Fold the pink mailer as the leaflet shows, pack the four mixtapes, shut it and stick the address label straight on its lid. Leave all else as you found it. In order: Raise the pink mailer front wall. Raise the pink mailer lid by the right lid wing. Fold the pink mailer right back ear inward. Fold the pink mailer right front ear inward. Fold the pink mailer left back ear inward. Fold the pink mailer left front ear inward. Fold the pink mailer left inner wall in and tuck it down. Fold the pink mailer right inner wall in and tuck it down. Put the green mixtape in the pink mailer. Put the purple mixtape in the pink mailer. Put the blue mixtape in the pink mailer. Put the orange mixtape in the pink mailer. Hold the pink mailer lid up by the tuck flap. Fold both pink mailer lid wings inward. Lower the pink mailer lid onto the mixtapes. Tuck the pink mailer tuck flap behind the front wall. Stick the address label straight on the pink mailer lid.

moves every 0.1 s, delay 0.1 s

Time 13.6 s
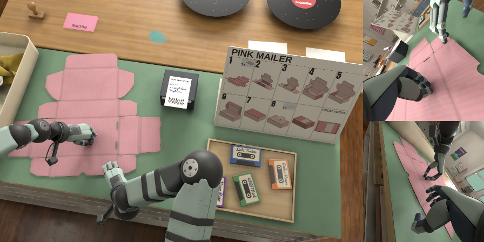C567 R451768308494599512456486589060t514518590i520600596m504581598r489572593e515676293 L425770343501600500407501463002t514468604i518453605m504453605r490452602e364683290

Ri500504499m500507501r500507501
R496500501500501500500i500504498m500505501r500505502 L496504500
R489500506500503500500i500504498m500505501r500504502 L490503503t498505501i500496500
R481501510499505499500i500504498m500505501r500504502 L484501508
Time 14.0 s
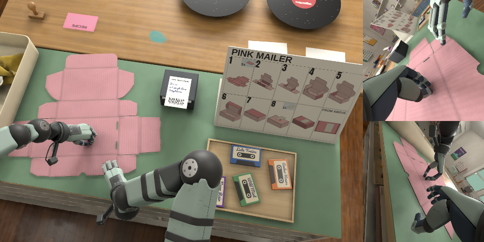C567 R450768309494599512457486589067t514518590i520604595m504590599r489582594e511676294 L425770343501600500407501463005t513470605i518452606m504453605r490452602e364683290

R475502514499507499500m500505501r500505501 L479499513t499501500i500501499
R475503514499508500500i500503498m500505501r499505501 L479498513t500493498i500506499m500501500
R479503511499508500500i500504498m500505501r499505501 L482497512t501486496i499510498m500502499
R486503507499507499500m500505500r499505501 L486497510t502481493i499512496m500504498
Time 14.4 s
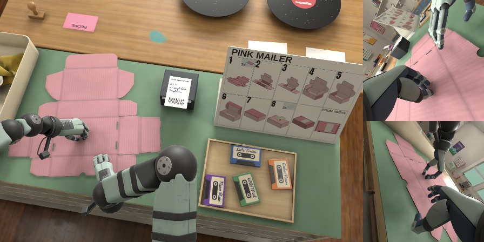C567 R440769315496599511466489593073t514518590i520609592m504597600r488588596e497677296 L417770348500600500407500463003t512468604i518453605m504453605r490452602e362683290

R490504505499505500500m500505500r500505500 L488498507t502487495i499508497
R493505504m500505499r500505500 L489500506t500506502i500497501m500498501
R495505503m500505499r500505500 L491501505
R498505502m500505499r500505500 L494502503
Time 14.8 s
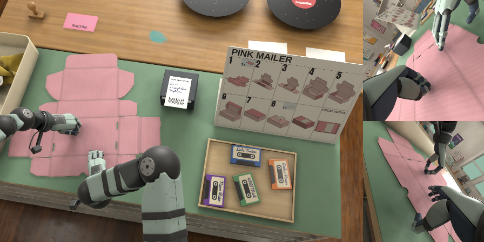C567 R436771318497599510472490595077t514518590i520612591m504604600r488594597e492679296 L411769352500600500407500463000t512464603i517454605m504454604r490452602e362685290

R500504500m500504500r500505499 L497503501
R501503499m500504499r500505499 L500503500
R501502498m500504499r500505499 L500504499
Rm500505498r500505499 L500505499
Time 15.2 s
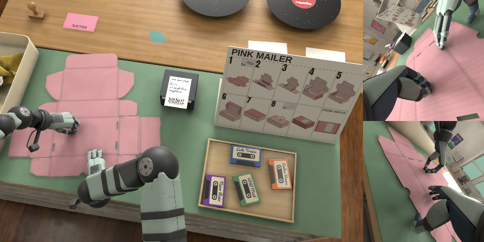C567 R436773318496599510472490595080t514518591i520612591m504609599r488601596e491681297 L410770353500600500407500463002t512468604i518453605m504453605r490452602e362685290

Rm500504499r500505498
R500500500m500503499r499505498
Rr499505498
Rr499504498 Lt500501500
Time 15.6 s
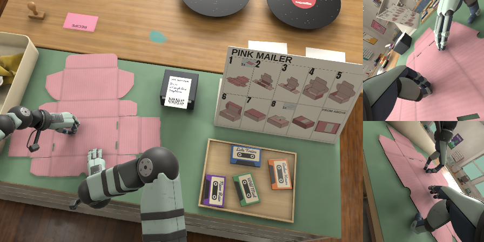C567 R436773318496599510472490595080t514518590i520612591m504614597r487609593e491681297 L410770353500600500407501463002t513468604i518454605m504453605r490452602e362686290

R501500500r500502499
R501501501
R501501502 Lt500501501
R500500503
R500499503 Li500498500
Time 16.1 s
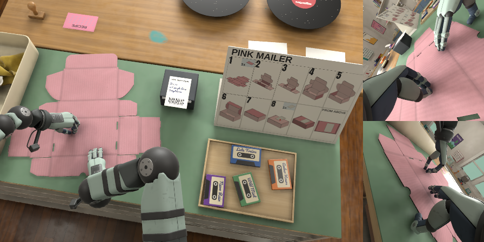C567 R436774318497599510471490595080t514518590i520612591m504614597r487611592e492681297 L410770353500600500407501463002t513468604i518454605m504453605r490452602e362686290

R501500503
R501500503 Lt499502500
R500500503 Li500501500
Li500501500
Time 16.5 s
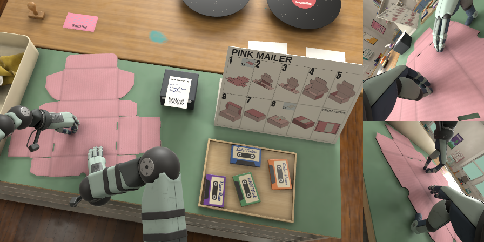C567 R436774320497599510471490595080t514517591i520612591m504614597r487611592e492681297 L410770353500600500407500463002t513468604i518452605m504453605r490452602e362686290

R501500502t500501500 Lt499503501
R501500501
hold
hold
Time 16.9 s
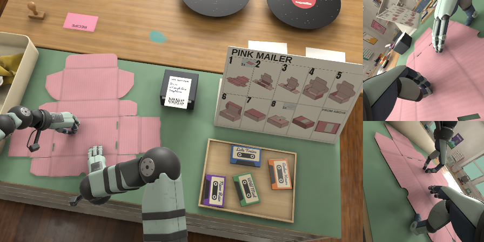C567 R436774320497599510472490595080t514515591i520612591m504614597r487611592e492681297 L410770353500600500407500463002t513468604i518453605m504453605r490452602e362686290

R500498501 Lt498503501
R500496501
R500493501
R500491500e503497500
R500491501e503497500
